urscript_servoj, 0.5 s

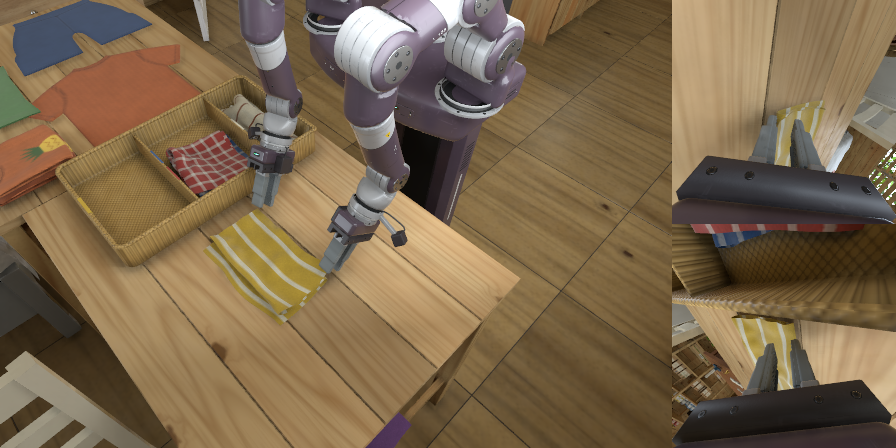R joints -20 34 56 102 -1 -49 -74, 394 -66 47, 55 21 -81, -82 -1 -57, 22. L joints -5 37 55 106 0 -56 -86, 398 164 45, 61 -4 -79, 79 0 61, 22. Torso joints 781. Base. Camera 734 536 831, -42 -44 -79, -72 69 -1
servoj([-0.3446, 0.5959, 0.9859, 1.7768, -0.0174, -0.8504, -1.2849]) # right
rq_move(197) # right
servoj([-0.0786, 0.6501, 0.9591, 1.8546, 0.0087, -0.9845, -1.5095]) # left
rq_move(195) # left
set_torso([0.781])
set_base([0.000, 0.000, 0.0000])

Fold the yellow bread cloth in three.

servoj([-0.3702, 0.4717, 0.9834, 1.9004, 0.0028, -0.8460, -1.2774]) # right
rq_move(127) # right
servoj([-0.1133, 0.5325, 0.9660, 1.9789, 0.0405, -1.0007, -1.5024]) # left
rq_move(125) # left
set_base([0.000, 0.000, -0.0002])
